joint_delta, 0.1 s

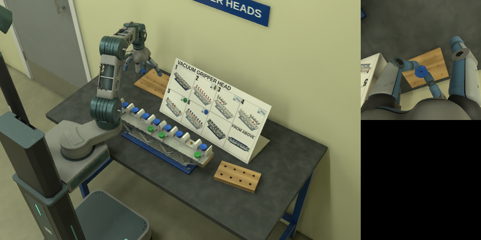R joints 23 -45 30 85 1 64 -1, 625 95 142, 1 0 -100, 93 36 1, 23, tips 0 -19 157, 97 0 156, 0 22 157, -97 0 156. Torso joints 592. Base. Camera -649 -1170 1579, 55 44 -71, 60 -80 -3

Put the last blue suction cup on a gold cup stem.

R516451410586495511533485t500518491i500500500m500471483r500500500 B500500500
